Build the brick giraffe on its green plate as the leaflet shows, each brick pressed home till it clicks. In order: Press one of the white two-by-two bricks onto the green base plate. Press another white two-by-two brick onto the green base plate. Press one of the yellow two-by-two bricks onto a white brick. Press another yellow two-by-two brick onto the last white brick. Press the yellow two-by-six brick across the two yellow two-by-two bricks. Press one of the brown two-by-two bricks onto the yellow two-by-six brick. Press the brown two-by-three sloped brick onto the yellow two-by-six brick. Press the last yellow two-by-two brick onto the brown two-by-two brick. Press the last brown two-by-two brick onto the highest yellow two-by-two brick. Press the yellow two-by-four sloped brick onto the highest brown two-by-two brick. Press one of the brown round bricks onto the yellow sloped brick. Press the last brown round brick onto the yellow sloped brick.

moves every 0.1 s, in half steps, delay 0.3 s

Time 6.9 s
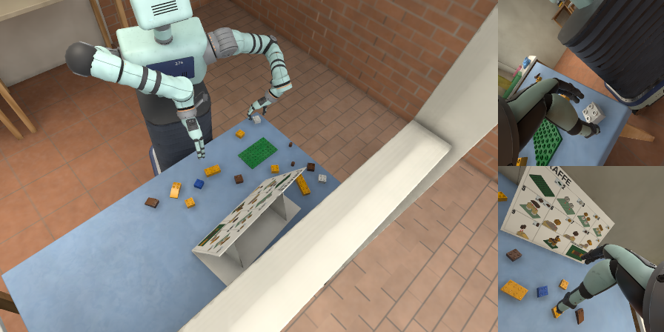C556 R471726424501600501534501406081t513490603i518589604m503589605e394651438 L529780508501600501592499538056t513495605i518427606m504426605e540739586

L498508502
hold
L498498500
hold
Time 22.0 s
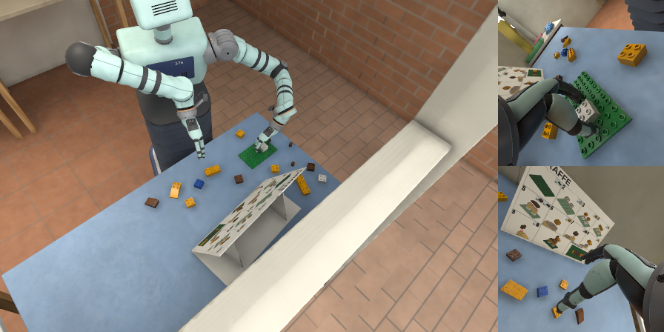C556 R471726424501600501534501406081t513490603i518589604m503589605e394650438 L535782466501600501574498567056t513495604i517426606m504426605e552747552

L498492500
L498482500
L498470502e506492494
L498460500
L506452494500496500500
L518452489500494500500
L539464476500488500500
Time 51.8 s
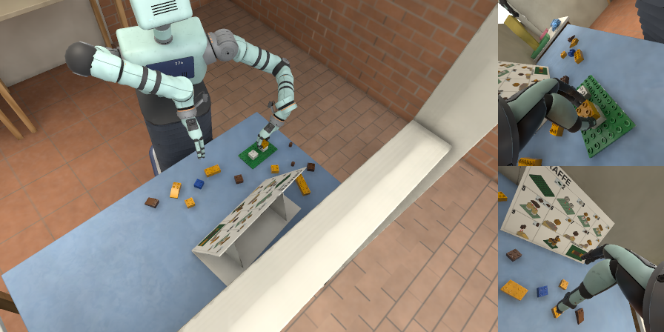C556 R471726424501600501534500406081t513490603i518589604m503589605e394650438 L535777466499600502570499572027t513483605i518444605m504443605e554744553

L498504502
L498506502
L498508502
L498510502
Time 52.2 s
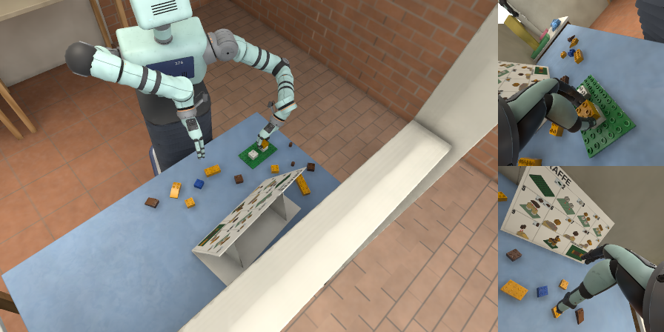C556 R470726424501600501534500406081t513490603i518589604m503589605e395651438 L535777466499600502570499572027t513483604i518444605m504443605e554744553

L498510502
L500510502
L500512500
hold
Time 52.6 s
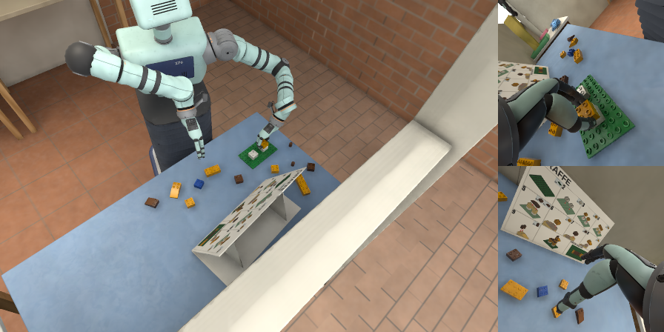C556 R470726424501600501534500406081t513490603i518589604m503589605e395651438 L535778466499600502570499572027t513483604i518445605m504443605e553745553

L498510502
hold
hold
L500506502
L500504502
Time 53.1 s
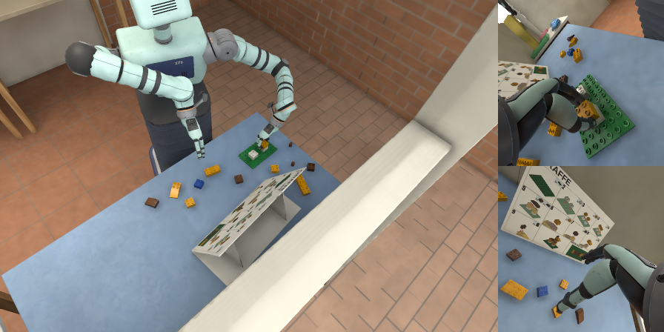C556 R470726424501600501534501406081t513490603i518589604m503589605e395651438 L535778466499600502570499572027t513483604i517445605m504444605e553745553

L500502502
L500500504
L500496502
L498494502
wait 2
L498494502
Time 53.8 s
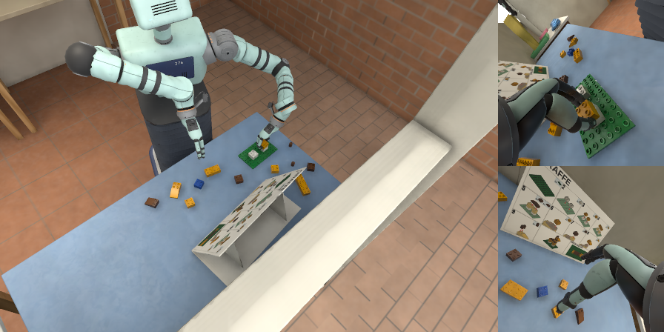C556 R471726424501600501534501406081t513490603i518589604m503589605e394651438 L535778466499600502570499572027t513483604i517445605m504444605e553744553

L498492502
hold
hold
L498496500
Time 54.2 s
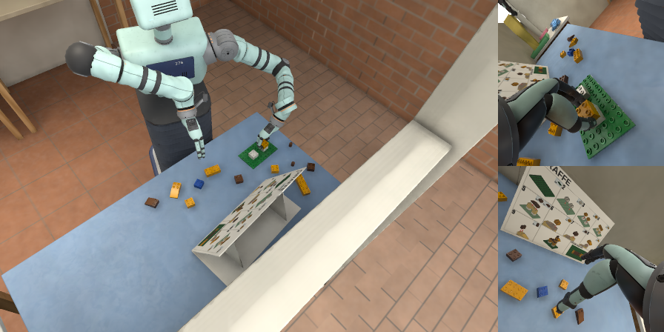C556 R471726424501600501534500406081t513490603i518589604m503589605e394650438 L535777466499600502570499572027t513483604i517445605m504444605e554744554

hold
hold
L498500502
L498504502t501482496i500511497
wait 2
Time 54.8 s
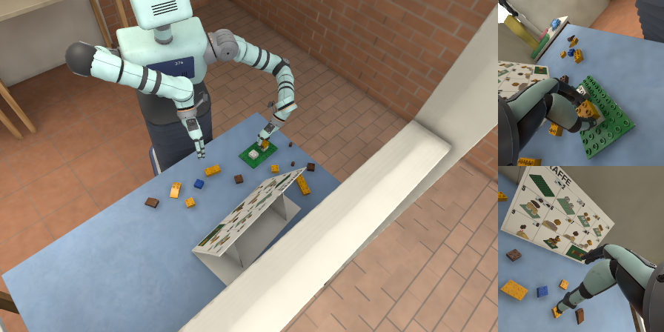C556 R471726424501600501534501406081t513490603i518589604m503589605e394650438 L535777466499600502570499572027t513483604i517445605m504444605e554744553

Lt500486498i500508498m500503499
Lt500495499i500503499m500501499
Lt500501500i500499500m500499500
Lt500501500m500499500
Lt500502500i500498500m500498500
Lt500502500i500498500m500497500
Lt500505500i500492500m500493500
Lt500508500i500489500m500489500
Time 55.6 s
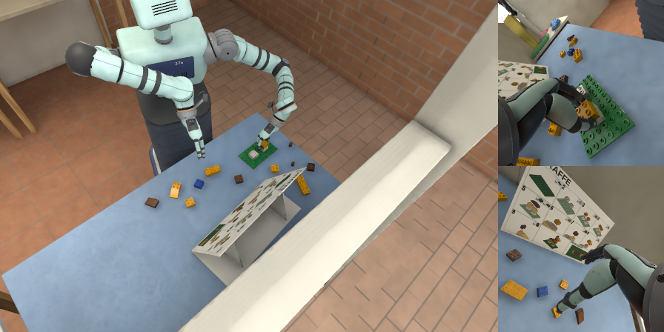C556 R471726424501600501534501406081t513490603i518589604m503589605e394651438 L535778466499600502570499572031t513485605i518443605m504442605e553744553

Lt500505500
Lt500502500
hold
hold
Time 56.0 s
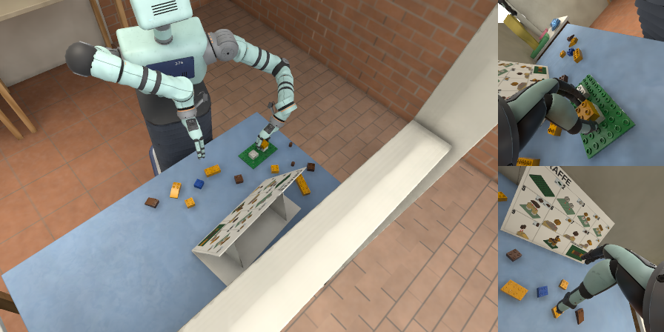C556 R471726424501600501534501406081t513490603i518589604m503589605e394650438 L535778466499600502570499572047t513492605i518433605m504432606e553744553

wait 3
L498490502
L498482500
L496470500
L498460500
